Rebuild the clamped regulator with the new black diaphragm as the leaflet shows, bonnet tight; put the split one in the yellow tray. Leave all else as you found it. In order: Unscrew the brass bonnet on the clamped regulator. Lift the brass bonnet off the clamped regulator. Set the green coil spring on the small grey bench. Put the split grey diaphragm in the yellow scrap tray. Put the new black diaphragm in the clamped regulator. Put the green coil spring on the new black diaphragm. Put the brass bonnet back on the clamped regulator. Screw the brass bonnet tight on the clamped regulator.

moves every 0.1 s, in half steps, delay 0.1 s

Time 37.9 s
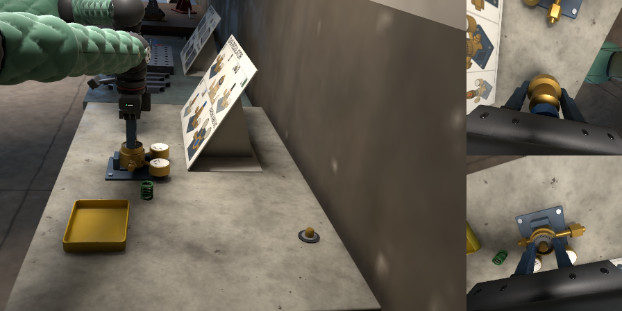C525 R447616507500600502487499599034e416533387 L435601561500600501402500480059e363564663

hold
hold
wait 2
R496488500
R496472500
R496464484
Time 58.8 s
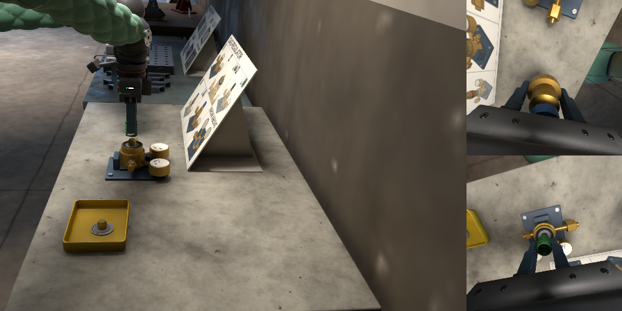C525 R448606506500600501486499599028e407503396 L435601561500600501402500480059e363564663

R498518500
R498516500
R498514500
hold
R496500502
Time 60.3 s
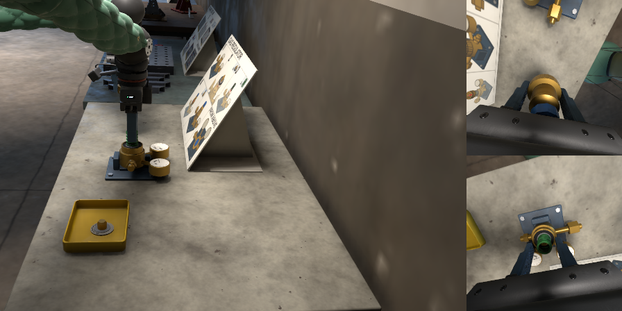C525 R448610506500600501486499599044e409504398 L435601561500600501402500480059e363564663

R498440466
R500454436
R503474409 L498496498
R503486395 L500496486
R502486399e457584417 L504494471
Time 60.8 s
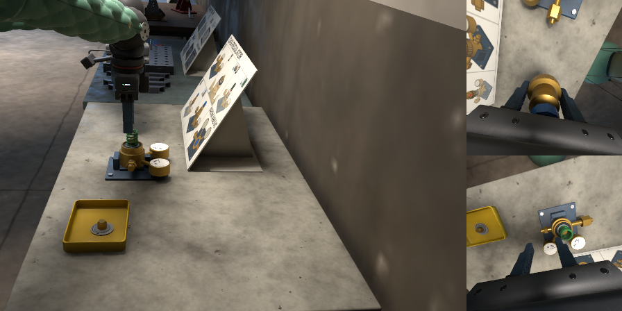C525 R449600491500600502486498599044e398509382 L435601560500600501402500480059e363564663

R501486411e463586428 L507496459
R500488421 L510498452
R499490430 L510498448
R500492448 L507496459
R498494464 L506496471
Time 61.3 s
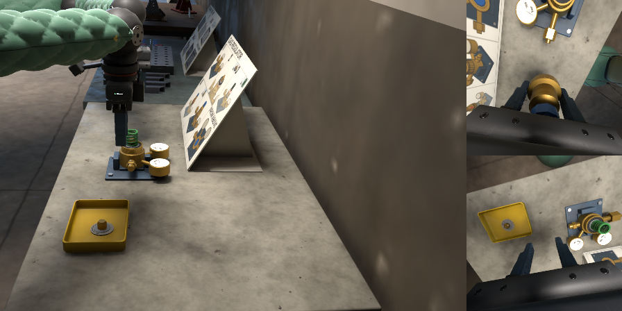C525 R450598469500600502486498599044e387535361 L438601548499600501402500480059e369564655

R497494472e501556488 L505496479
R497494472 L504496479
R498496468e492544487 L503496477
R498494468e485504490 L505496475
R497492472e485486494 L503494475
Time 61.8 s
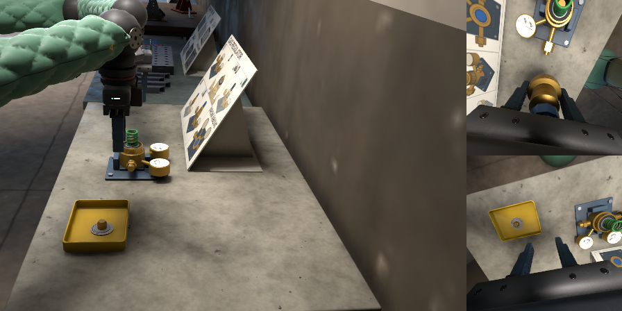C525 R450597462500600502486498599044e384552356 L440601542500600501402500480059e373564649

R498492468e479474493 L504494469
R500490448 L511496444
R502486431 L518498417
R500488437 L522500403e546498404
R499494462 L522500403e541494406
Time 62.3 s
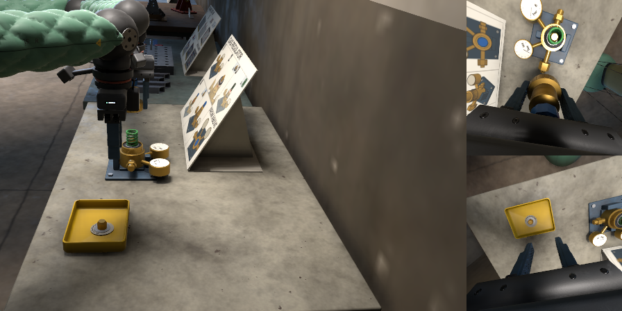C525 R451595449500600501486499599044e372535352 L444601527499600501402499480059e379563638

R498498484 L519500411
L515496422
L507498443
R496494502 L502496466
L500494486
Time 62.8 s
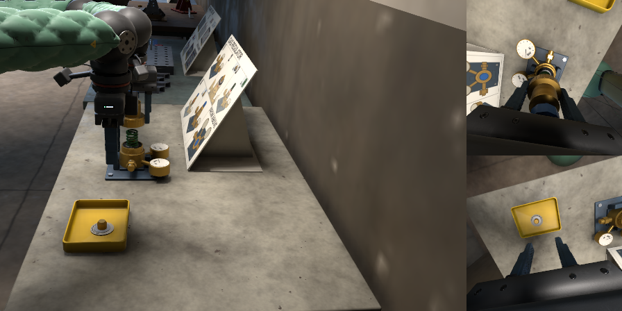C525 R451595446500600501486499599044e367531352 L449602507499600501402500480059e387562618

L498494496
hold
hold
L498508500
L496522500
L496532500
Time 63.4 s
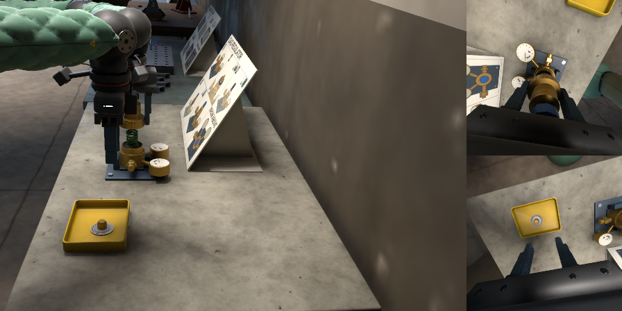C525 R451595446500600501486499599044e367531352 L449603506500600501402500480059e388562617

L498536502
L498536502
L496532502
L496524500e503512492
L498518500e503512490
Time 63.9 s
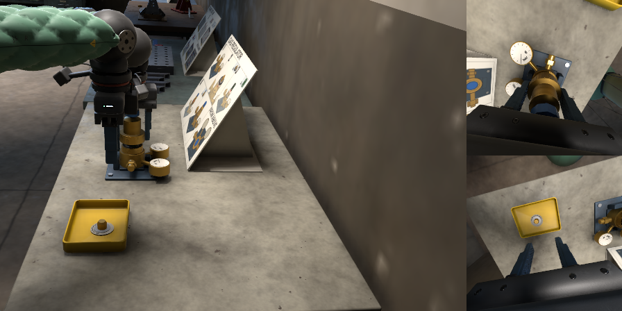C525 R451595446500600501486499599044e367531352 L449613506500600501402500480059e388568617

L498512500e503514490
L496510500e503516490
L496504500e503510490
Le503508490
Re512520501
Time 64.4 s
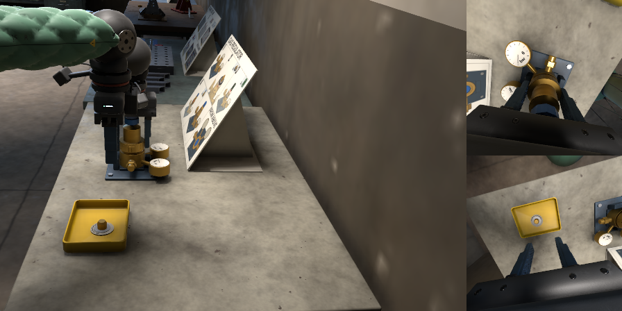C525 R451595446500600501486499599044e367530352 L449617506500600501402500480059e388570617

hold
hold
L498500500500532500500e503500490
L498500500500566500500
L498500500500594500500
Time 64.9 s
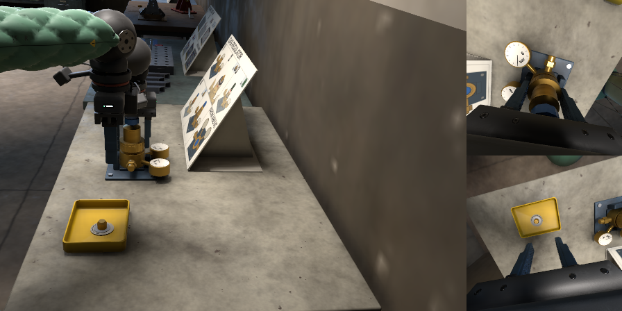C525 R451595446500600501486499599044e367531352 L449617506500600501401500488059e388570617

R498498500 L498500500500606500500e504502487
L498500500500612500500
L498500500500616500500e504502487
L496500500500616500500
L496500500500618500500e504502487
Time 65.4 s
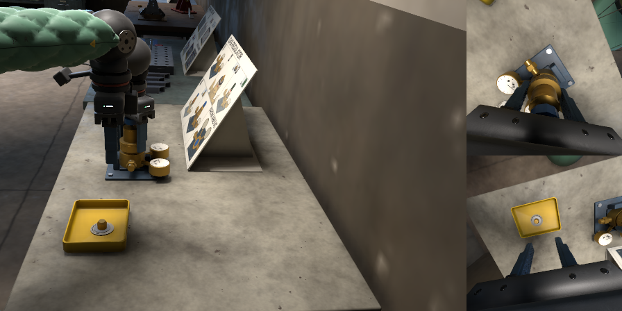C525 R451595446500600501486499599044e367532352 L448617505500600501432500573059e388569617

L496500500500618500500
L496500500500618500500e503500490
L498500500500614500500
L498500500500614500500
L498500500500616500500e504504487
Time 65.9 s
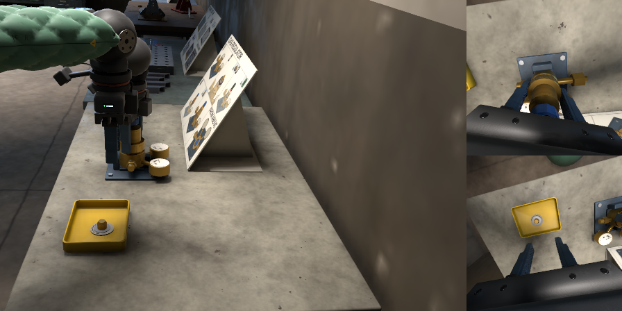C525 R451595446500600501486499599044e367531352 L447617506501600500520500598059e388568618

L498500500500614500500
L498500500500616500500
L498500500500616500500e503502492
L498500500500614500500
L498500500500616500500
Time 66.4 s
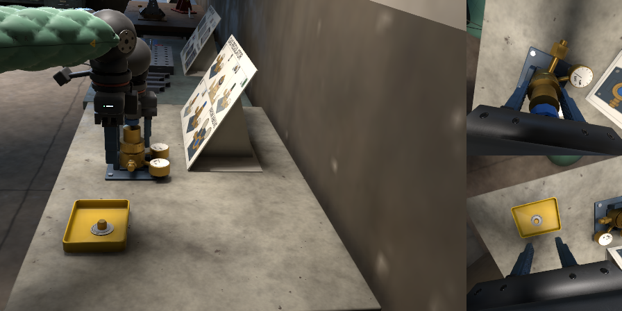C525 R451595446500600501486499599044e367531352 L447618507500600499598500522059e388568618

L498498500500614500500e503506492
L498498500500616500500
L496498500500616500500
L496498500500616500500e503504492
L496498500500616500500
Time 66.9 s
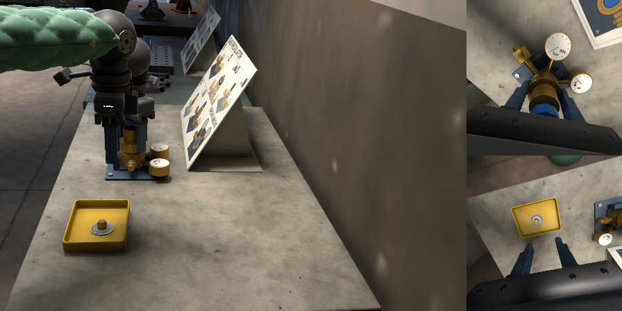C525 R451595446500600501486499599044e367531352 L448618507500600499568500426059e388568617

L496498500500612500500
L496498500500616500500e503506492
L498498500500612500500
L498498500500602500500e503502490
L498498500500582500515
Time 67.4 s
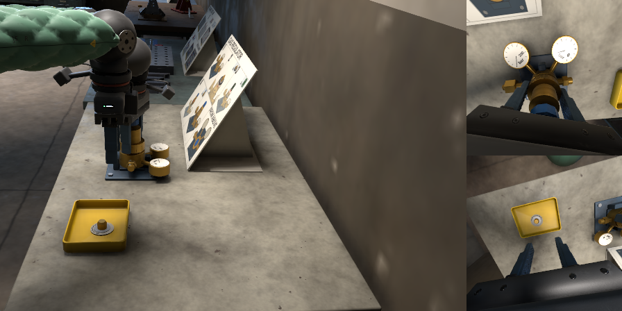C525 R451595446500600501486499599044e367531352 L449618507499600500470500404059e388568618

L498500500500550500510
L498500500500512500500
L498496502500458500500
L496494502500412498500e503502492
L496496500500388498500
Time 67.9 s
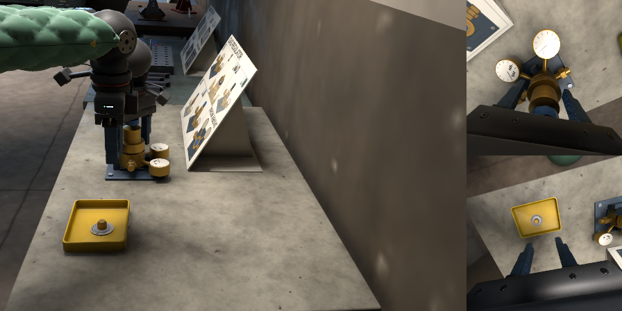C525 R451595446500600501486499599044e367531352 L449618506499600500446500416074e388568617

L496496500500384500500e503504492
L496496500500386500500
L498496502500386500500e503504492
L498496500500384500500
L498496502500384500500
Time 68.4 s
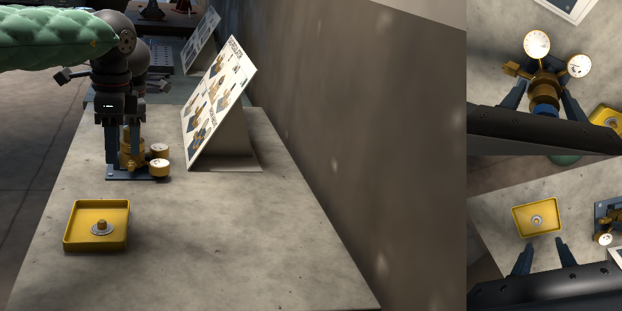C525 R451595446500600501486499599044e367531352 L448618507500600499544500410069e387568618

L496498500500386500500e505504489
L496498500500384500500
L496496500500384500500
L498498500500386500500e504506487
L498496500500384500500
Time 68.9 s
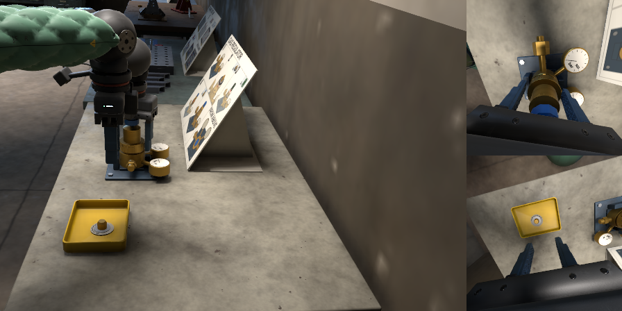C525 R451595446500600501486499599044e367531352 L447618507500600499600500493069e388569618

L498494500500386498500
L496496500500386498500e504508487
L496496502500386500500
L496496502498386500500e503504492
L498496502498384500500
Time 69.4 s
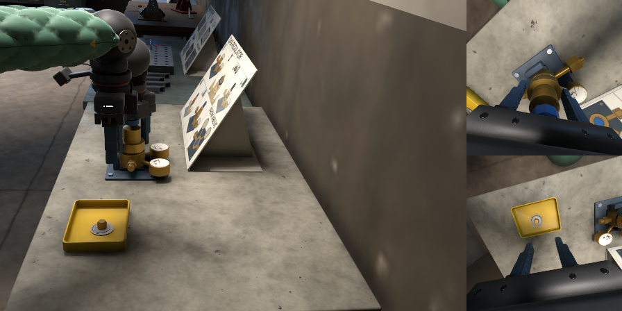C525 R451595446500600501486499599044e367531352 L447618506501600500556499583069e388569618

L498496500500386500500
L496496500500384500500e504506487
L496496500500388500500
L498496500500386500500
L498498500500386500500e503508490
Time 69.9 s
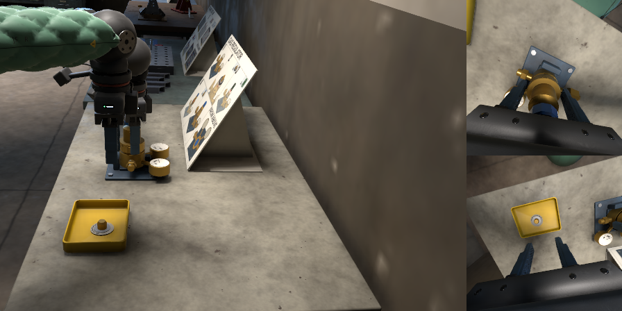C525 R451595446500600501486499599044e367532352 L448618506500600501456499590069e387569618

L498496500500394498476
L496494500500430498500
L496496500500472500500
hold
L496496500500500500500
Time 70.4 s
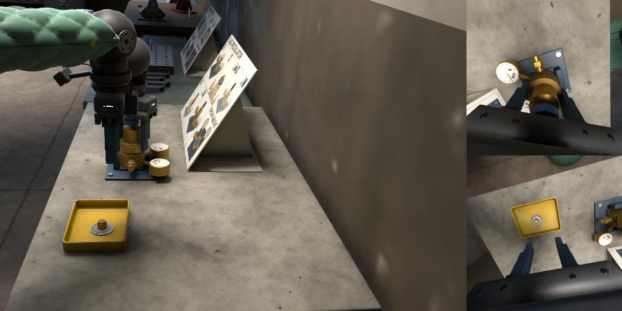C525 R451595446500600501486499599044e367531352 L448617506500600501407500538057e388569618

hold
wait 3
L496496500500546500500
L496496500500594500500e504502487
L496496500500614500500
L496496500500616500500e504498487
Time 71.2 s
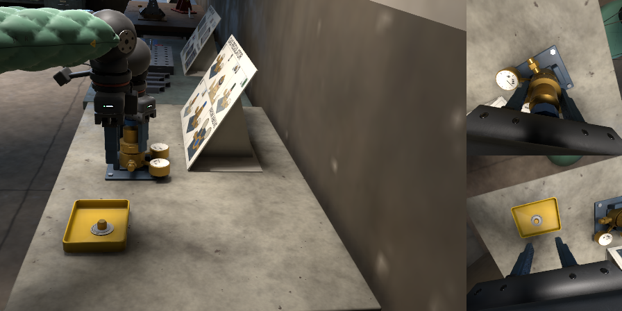C525 R451595446500600501486499599044e367531352 L448618506501600501423500564057e388569618

L496496500500616500500
L496496500500618500500
L496496500500614500500e504502487
L496496500500614500500
L496496500500616500500
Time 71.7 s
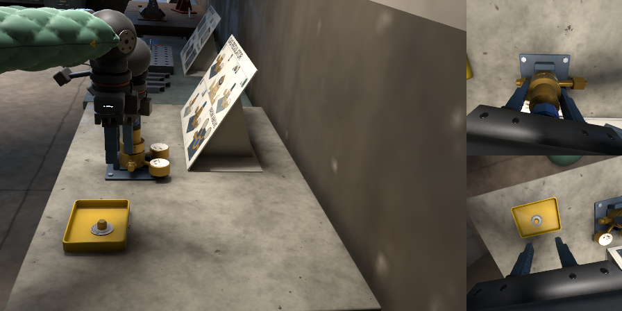C525 R451595446500600501486499599044e367531352 L447618506501600500517500598057e387569618

L496496500502616500500
L496496502502616500500e504500487
L496496502502614500500
L498496502502612500500
L498498502500612500500e504502487
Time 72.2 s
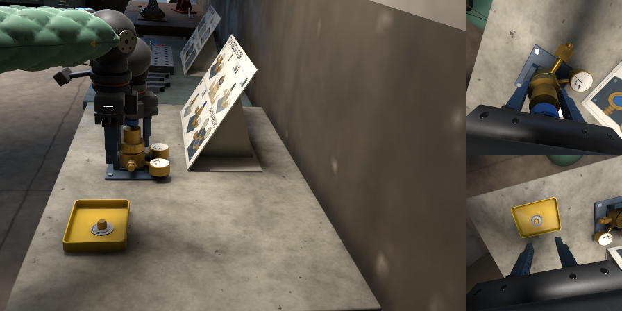C525 R451595446500600501486499599044e367531352 L447618506500600499594500535057e387569618

L498496502500610498500
L498496502500614498500
L498496502500616500500e505502489
L498496502500616498500
L498496502500614498500
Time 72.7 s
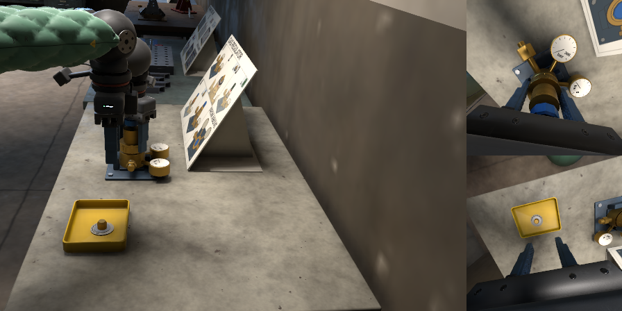C525 R451595446500600501486499599044e367531352 L448618507500600499577500436057e388568618

L498496502500614498500e505504489
L498496502500616498500
L498496502500610498514
L498496502500574500512
L498496502500524500500e503502492
